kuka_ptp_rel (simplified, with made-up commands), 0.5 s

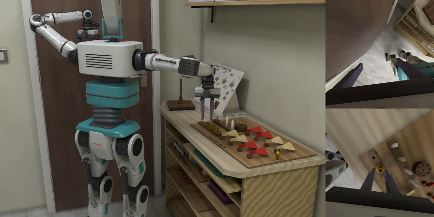R joints 85 122 -99 128 -96 78 -1, 197 -501 918, 0 0 -100, 13 -99 0, 34. L joints 17 125 16 124 137 -96 37, 262 326 1198, 0 0 -100, 0 -100 0, 128. Torso joints 408. Base. Camera -1441 -1078 1492, 85 44 -29, 46 -89 -1

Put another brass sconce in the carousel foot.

R: PTP_REL {A1 0.26, A2 -1.66, A3 -5.32, A4 -1.18, A5 -3.70, A6 -4.43, A7 1.21}
L: PTP_REL {A1 0.05, A2 -0.09, A3 -0.09, A4 0.07, A5 -0.08, A6 0.02, A7 0.02}
